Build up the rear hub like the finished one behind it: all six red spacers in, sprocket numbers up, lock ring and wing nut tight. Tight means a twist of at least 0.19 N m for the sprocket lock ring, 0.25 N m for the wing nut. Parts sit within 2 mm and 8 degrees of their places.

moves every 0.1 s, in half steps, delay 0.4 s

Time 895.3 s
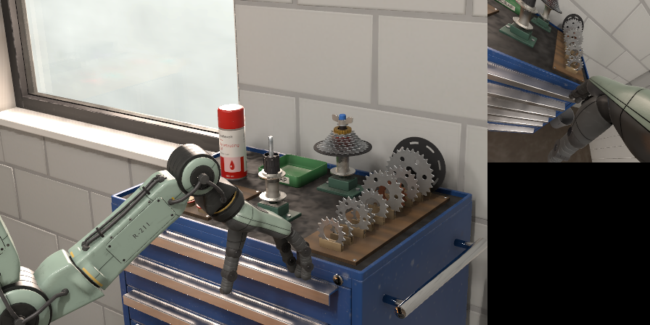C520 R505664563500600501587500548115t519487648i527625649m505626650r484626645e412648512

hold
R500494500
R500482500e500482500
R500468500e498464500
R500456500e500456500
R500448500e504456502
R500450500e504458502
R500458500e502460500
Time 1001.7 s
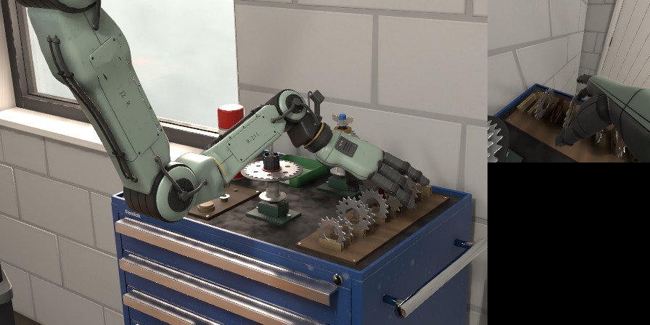C520 R564652635530585544585498447114t517520653i534670619m505636650r480659630e464620558

Rt504510500
Ri500501499m501491502
Rt502510500i500502498
R502498500
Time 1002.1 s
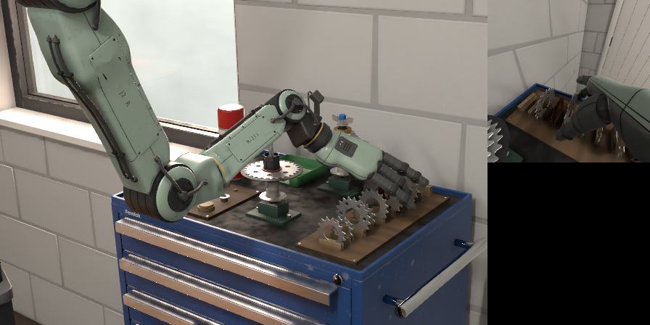C520 R563652635530585544585498447111t520524653i534670618m504637650r480659630e464620558

R502492500
R500486500
R500486502
R500486502
R502484502
R502482504
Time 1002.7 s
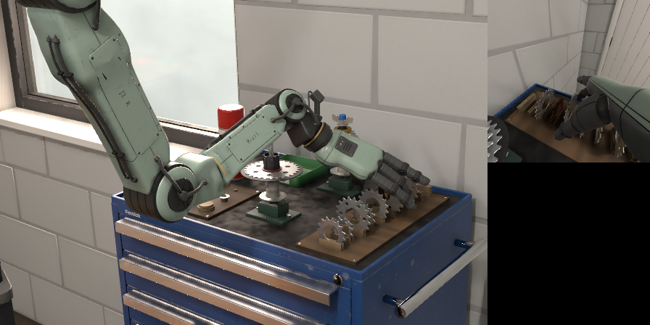C520 R563651635530585544585498447111t521524653i534671617m504637650r480659630e464620558

R500484504
R500486504t495507499i500502498
R500480502
R500476502t494505499i500501499
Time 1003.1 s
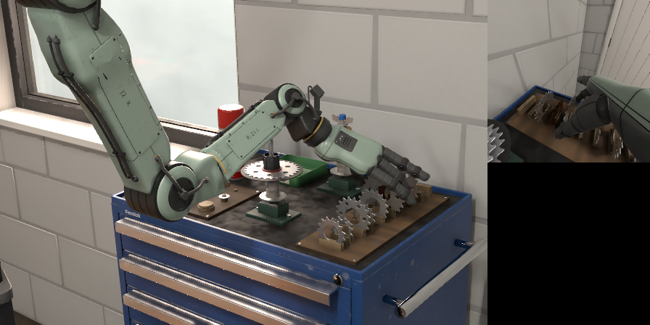C520 R563648635530585544584498446108t522526653i534671617m503634650r480659630e465620558

R500478502t499505500i500499502
R500480502t501505500
R500484500t503504500m500499500
R500504500i500498502
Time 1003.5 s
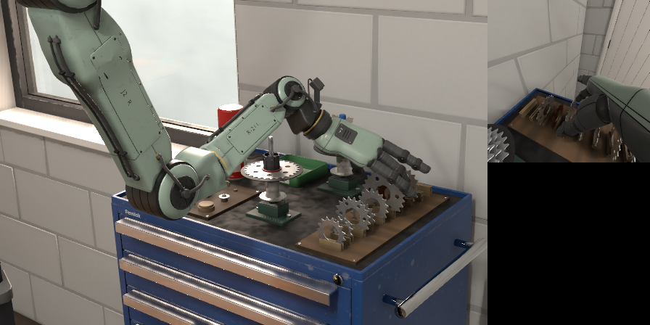C520 R563644635530585544584498446100t517532653i534673615m505630651r480659630e465619559

hold
Ri500498502
hold
hold
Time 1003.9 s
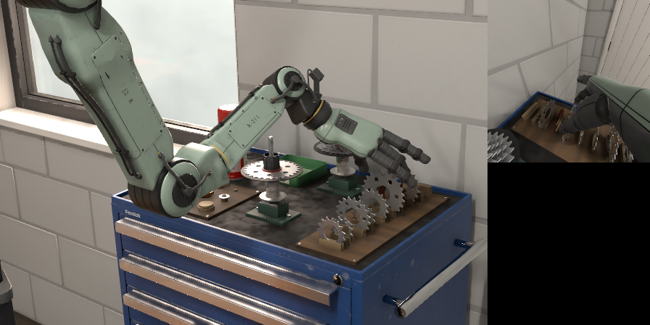C520 R563640636530585544585498447094t518537652i534671617m505628652r480659630e466619560

Rt506497501m500507499
Rt503497500
Rt499498500m500506499
Rt496498499m500506498
Rt497496500m500506498
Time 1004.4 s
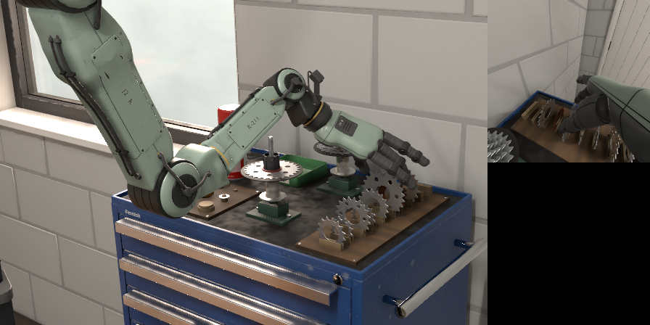C520 R563641636530585544585498447092t519538652i534669620m505628652r480659630e466619560

Rt498495500m500506498
Rt499495501m500506498
Rt499495501m500505498
Rt499496500m500504498
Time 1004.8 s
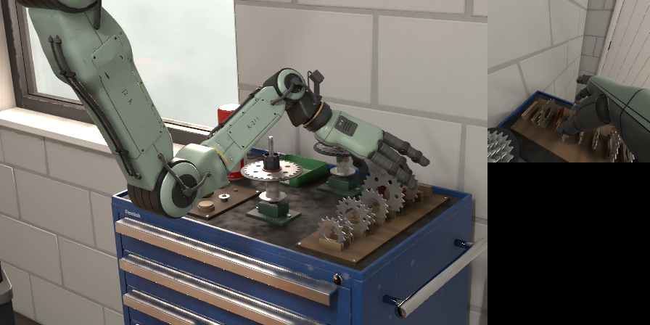C520 R563641636530585544585498447100t519535652i534669620m505638650r480659630e466619560

Rt500498500
Rt500498500
hold
Rt499492499
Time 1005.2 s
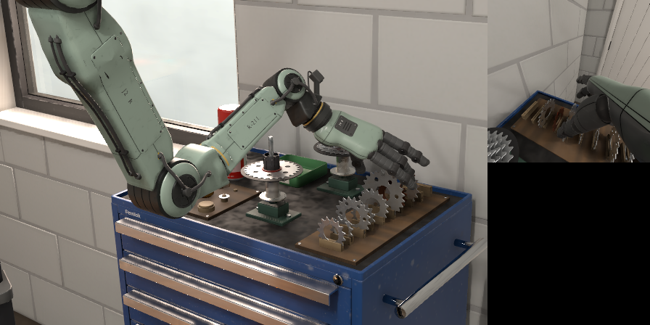C520 R563641636530585544585498447110t518528653i534669620m505645647r480659630e466619560

Rt499492499
Rt498492499
R500502500t499493500
R500504500
R500506500t500499500
R500506500t500502500
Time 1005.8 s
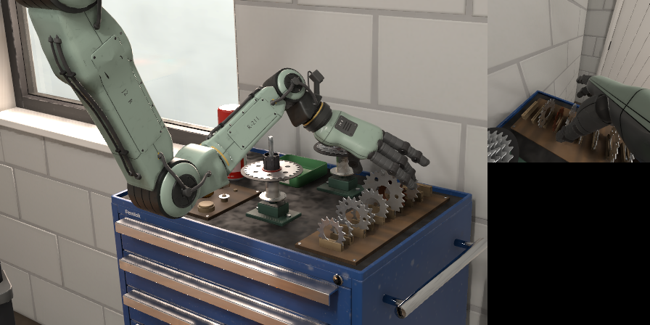C520 R563641636530585544585498447115t517519652i534669620m505647646r480659630e466619560

R500504498
R500504498
R500504500
hold
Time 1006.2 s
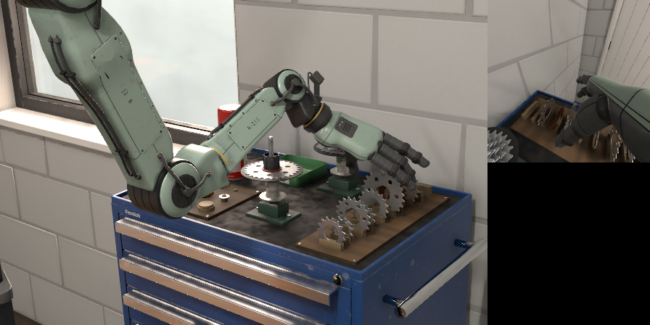C520 R563642636530585544585498447115t516514652i534669620m505647646r480659630e466619560

Rt500499500
hold
hold
R500502500
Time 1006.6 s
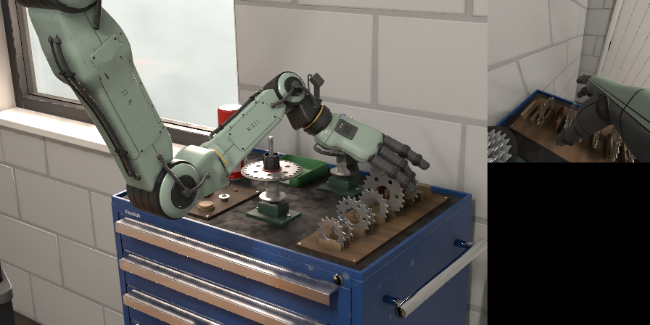C520 R563643635530585544585498447115t516516652i534669620m505647646r480659630e465619559

R500506500
R500510500
R502512500t500501500
R502510500
R500510500
R500512500
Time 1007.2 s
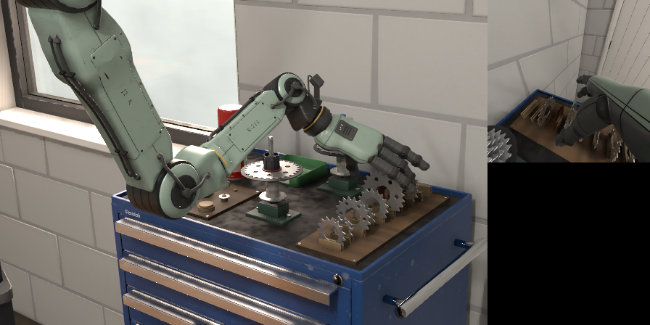C520 R563644636530585544585498447115t516515652i534669620m505647646r480659630e465619559

R500512500
R500512500500502498500t500499500
R500512500
R500512500
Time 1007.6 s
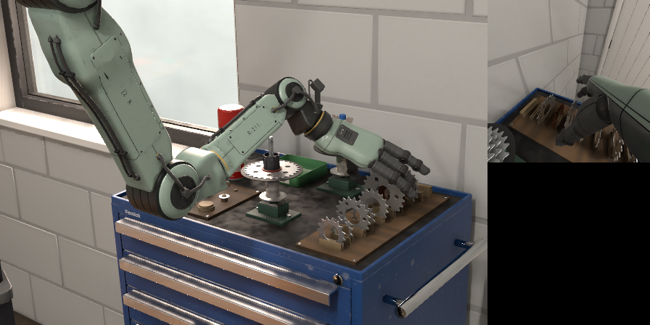C520 R564646636530585544585498447115t516516652i534669620m505647646r480659630e465619559

R500510500
R500510500
R500510500t500501500
R500508502502500500500
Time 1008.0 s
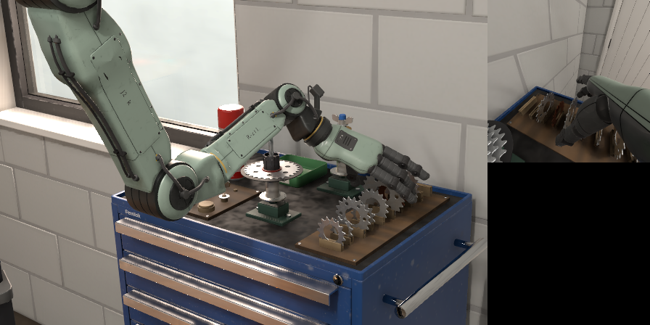C520 R564649636531584544584497446115t516515652i534669620m505647646r480659630e465620559

R500506502
hold
hold
Rt501493499m500498500
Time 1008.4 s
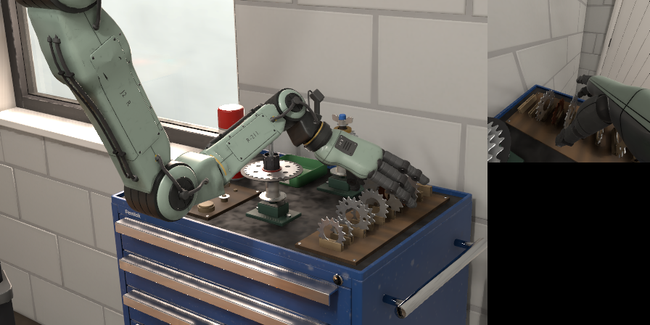C520 R564651636531584544584497446115t516515652i534669620m505647646r480659630e465620559

Rt504477497m500489503
Rt503492499m500489503
Rt499497499m500492502
Rt497525502m500501500
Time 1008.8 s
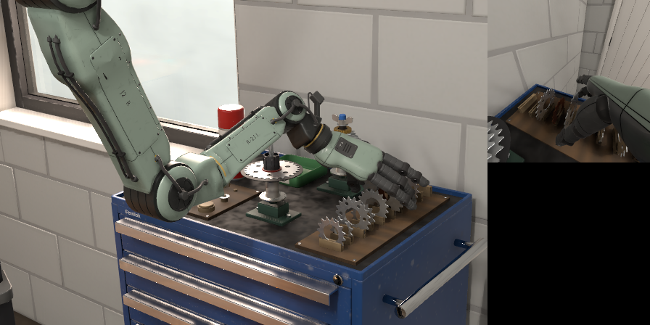C520 R564652636531584545584497446115t516516652i534669620m505646646r480659630e464620558

Rt499533501m500497501
R500500500t500527500m500494500
Rm500492501
Rt501506500m500488502
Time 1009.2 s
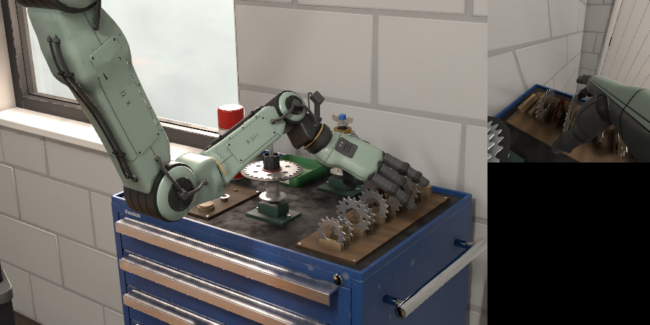C520 R564652636531584544584497446115t518505651i534669620m505636649r480659630e464620558

Rm501483503
Rt503505501m501483504
Rt505507500
Rt507508500
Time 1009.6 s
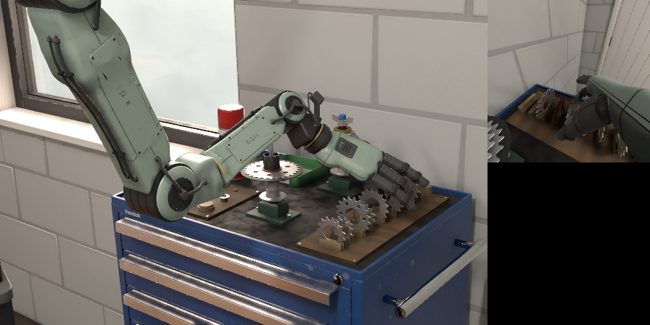C520 R564652636531584545584498446110t516525652i534669620m505639647r480659630e464620558

Rt507509500m501486504
R500492502
R498486500
R498484502
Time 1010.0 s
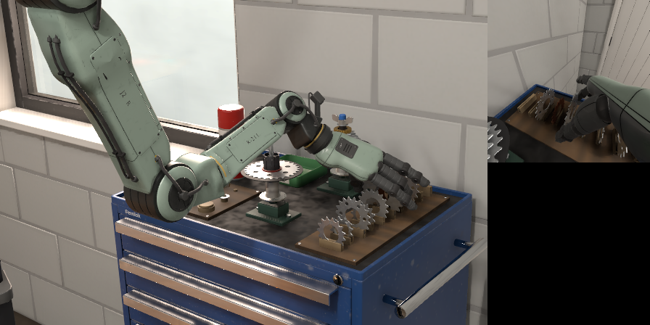C520 R564652636531584544584497446111t520521653i534669620m505634649r480659630e464620558

R500484502
R500484500
R500484498
R500486498
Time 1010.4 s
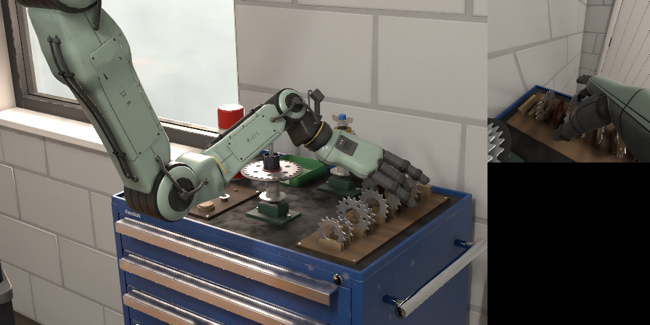C520 R564650636531584545584497446111t525520653i534669620m506632650r480659630e464620558

R500486500
R500482500
R500476500
R500476500
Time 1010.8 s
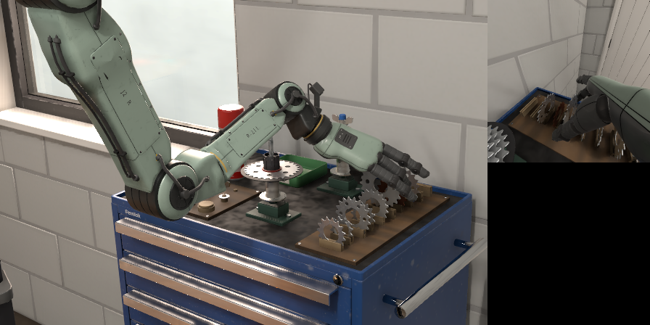C520 R564647636531584545584498446111t526520653i534669620m505632650r480659630e465620559

R500478498
R500482498
R502486500
hold
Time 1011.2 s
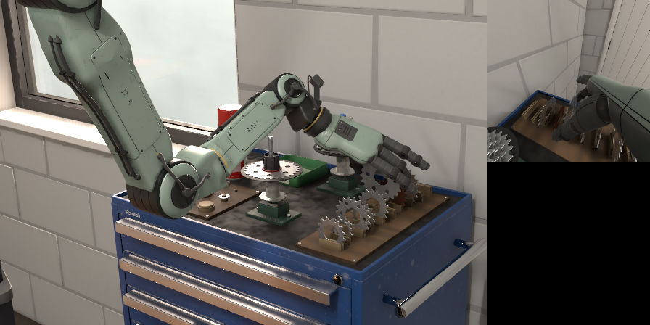C520 R564643636531584545584498446111t526520653i534669620m505632650r480659630e465619560

R500498500
hold
hold
R500494498
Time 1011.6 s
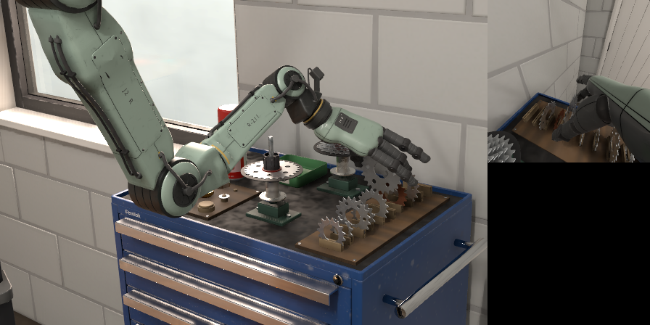C520 R564639636531584545584498446111t526520653i534669620m505632650r480659630e466619560

R500490500
R500484500
R500480500
R500474500
R500472500
R500476500
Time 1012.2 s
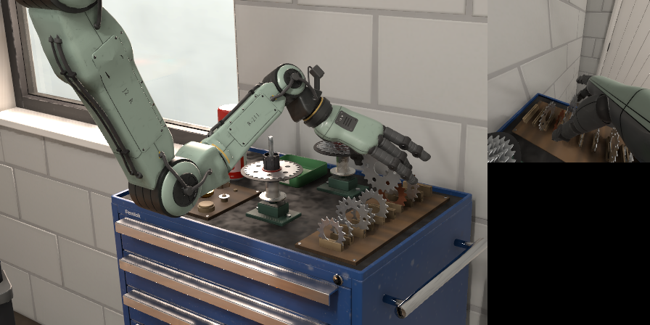C520 R564638636531584544584498446111t526520653i534669620m505632650r480659630e466619561

R500480498
R500484500
R500488500
hold
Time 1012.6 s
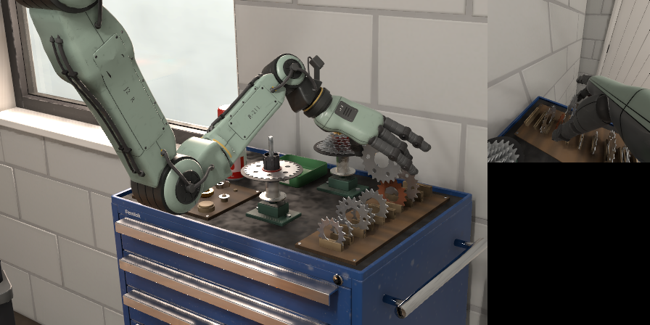C520 R564633636531584545584498446111t526520653i534669620m505632650r480659630e467618562

hold
hold
R498496500496496498500
R494492501492492499500
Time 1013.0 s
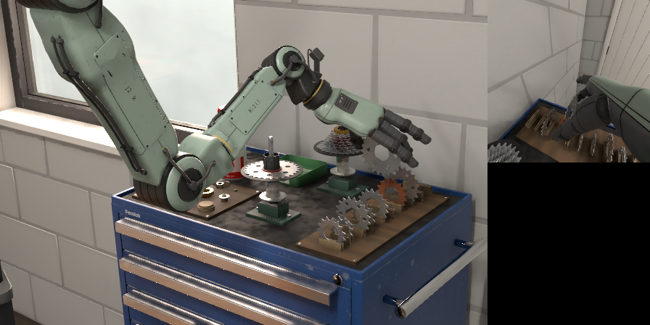C520 R564629636531584545584498446111t526520653i534669620m505632650r480659630e468617563

R490488501490488497500
R490486499488484497500
R488486499485480496500
R486484502483478496500
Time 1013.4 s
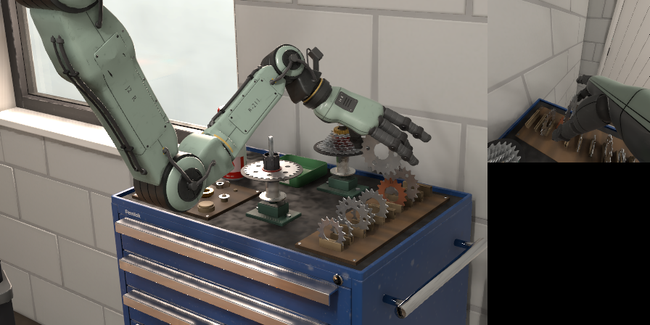C520 R563629636530585543586496449111t526520653i534669620m505632650r480659630e468617563

R486482502481478496500
R486480500481478496500
R484480502483478496500
R482484502483478496500
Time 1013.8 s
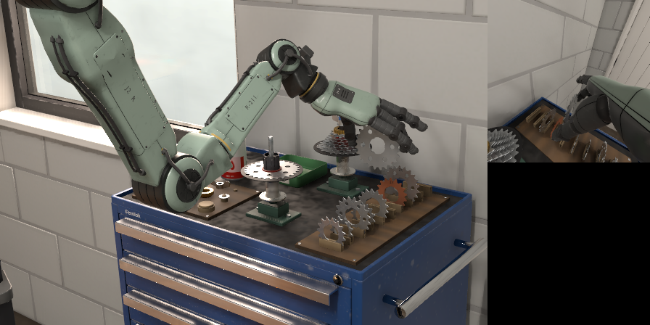C520 R561626636527588538591489461111t526520653i534669620m505632650r480659630e467618562

R480484500481478494500
R480484500481480494500
R478484501483480494500
R476486501483478496500
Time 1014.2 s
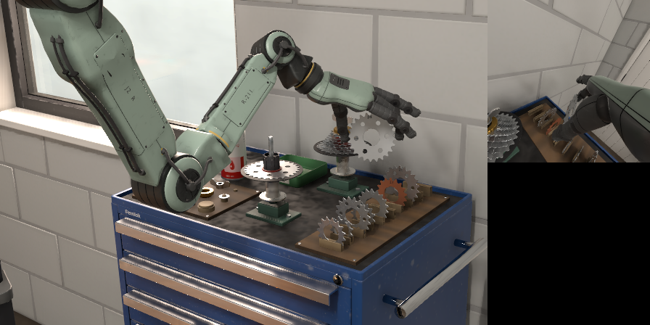C520 R557622636524593529596481481111t526520653i534669620m505632650r480659630e467618562

R476486501481478496500
R474484501481478494500
R474486501483478492500
R474490501483480494500
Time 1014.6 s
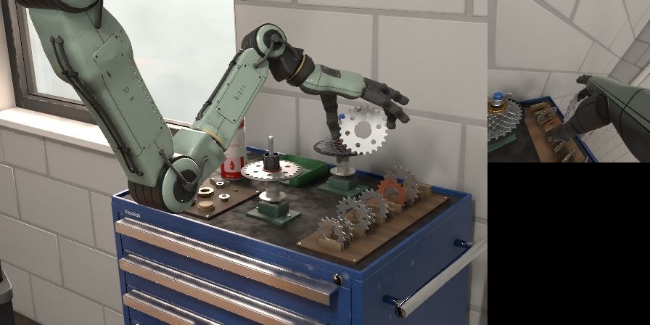C520 R552619636524595520597476498111t526520653i534669620m505632650r480659630e466618563

R472488501483480494500
R472490501481480492500
R472492501481480492500
R470494502483478494500
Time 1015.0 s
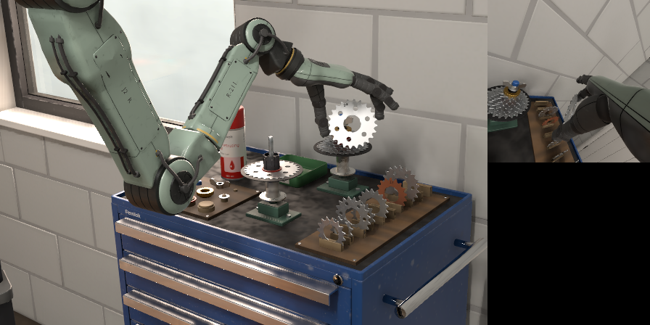C520 R547616636526596511594473518111t526520653i534669620m506632650r480659630e464619562

R470494502483478494500
R472494499481480492500
R472494499483480492500
R468496502483480492500
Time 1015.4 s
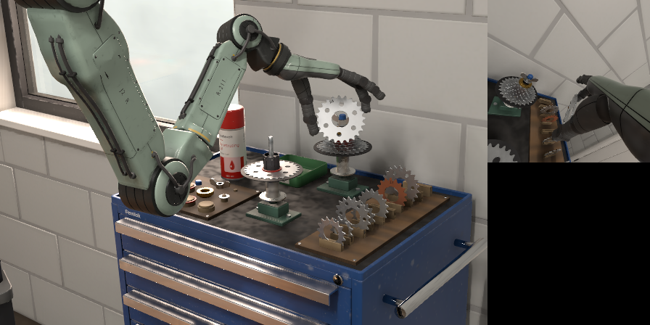C520 R539614636531595501587472539111t526520653i534669620m506632650r480659630e461620562

R470498502483480490500
R470500502483480490500
R470500502481480492500
R470500502481480492500
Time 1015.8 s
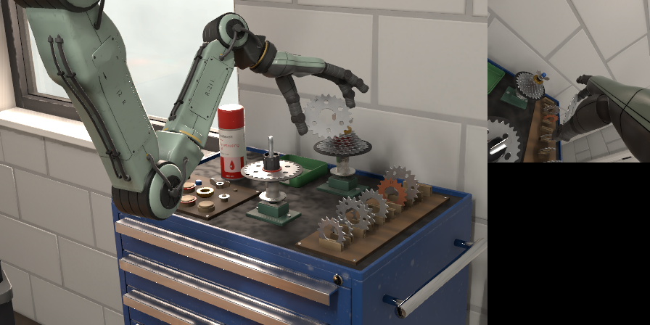C520 R534613636536593494579473555111t526520653i534669620m506632650r480659630e458620561

R470502500483480490500
R470504500483480490500
R472504499483480490500
R474504499483480490500
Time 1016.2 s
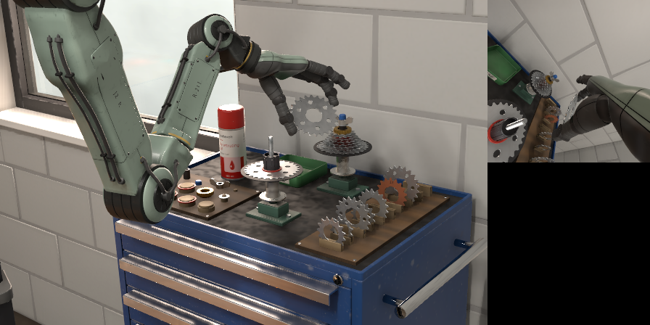C520 R527613636546588486566477572111t526520653i534669620m506632650r480659630e454622559

R476506499483480490500
R476506501483482490500
R476506501482482488500
R476506501482480488500
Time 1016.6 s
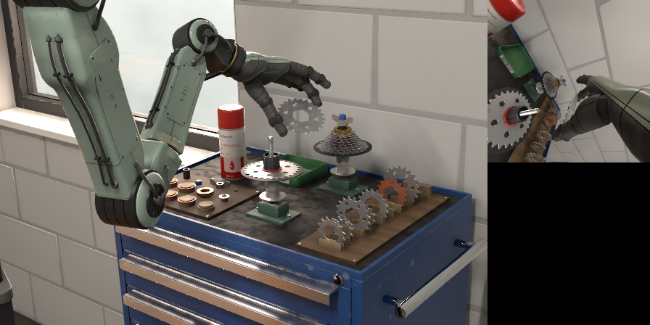C520 R521614636554582483553482583111t526520653i534669620m506632650r480659630e452623557

R476508501484480488500
R480508498484482488500
R480510498482482488500
R482512500482480488500
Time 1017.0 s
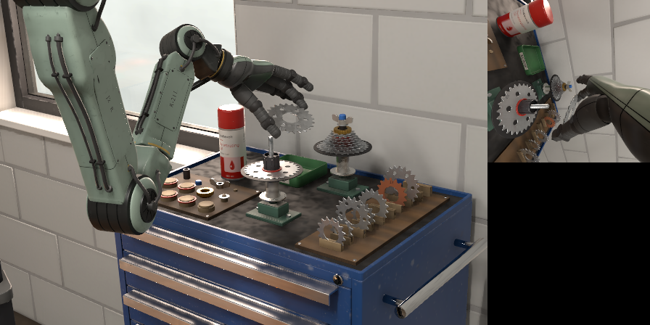C520 R516615636564575480539491592111t526520653i534669620m506632650r480659630e449624554

R482518500482480488500
R484520498485482490500
R490512497491490495500
R498504498
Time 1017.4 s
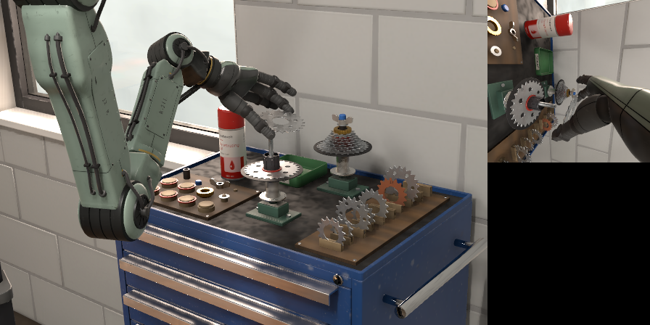C520 R512616636573565481524500597111t526520653i534669620m506632650r480659630e446625550

R500500500500500500500
hold
R500500500
R500502500500498498500
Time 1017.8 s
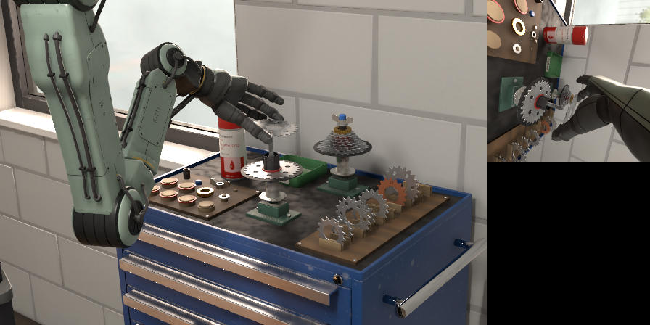C520 R509619635579559484514508599111t526520653i534669620m506632650r480659630e444626546

R498506500498498496500
R496510500495496495500
R494512501495496493500
R494514501495494491500
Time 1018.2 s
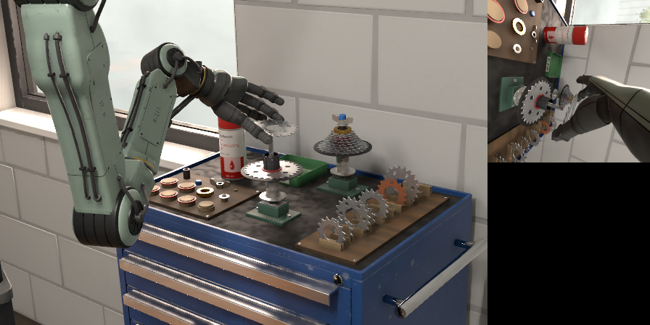C520 R509620636579559484514508599111t526520653i534669620m506632650r480659630e444626545

R494518501495494491500
R496522500495496495500
R498526502498498498500
R500530502
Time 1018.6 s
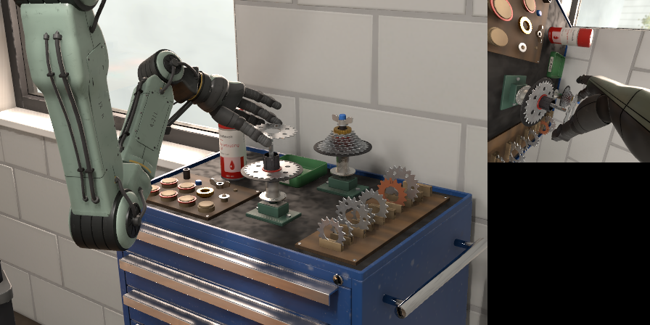C520 R508622636583554484511511599111t526520653i534669620m506632650r480659630e443627543

R498530500
R498526498
R500522498
R500516500
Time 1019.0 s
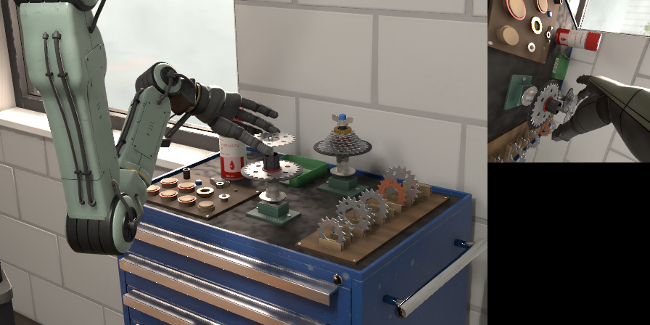C520 R508627636585551485510513599111t526520653i534669620m506632650r480659630e442627540

R500512500
hold
hold
hold
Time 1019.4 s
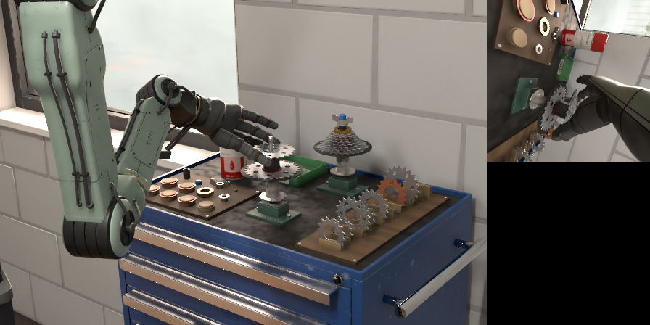C520 R508633636585551485510513599111t526520653i534669620m506632650r480659630e441627538

hold
R500500498
hold
R500500498
hold
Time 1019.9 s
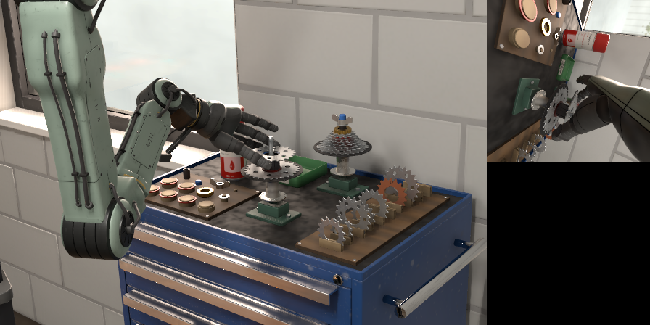C520 R508634636585551485510513599111t526520653i534669620m506632650r480659630e441627537

R500502500
R500504500
hold
R500502500
R500502500
R500502500
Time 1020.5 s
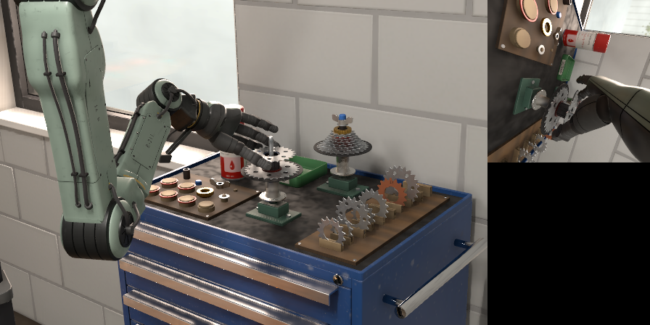C520 R508634636585551485510513599111t526520653i534669620m506632650r480659630e441627537

R500502500
hold
R500500500
R500500500
